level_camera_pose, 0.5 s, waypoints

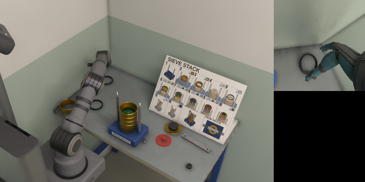R -164 1150 1487, 0 100 0, 8 0 100, 81, tips 13 -14 102, 17 93 102, 3 93 104. Base. Camera 1207, 1 65 76, 100 -1 0
R459787622500600500508500600081t500500500i500500500m500500500 B500500500

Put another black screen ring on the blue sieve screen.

R459799622500600500508500600080
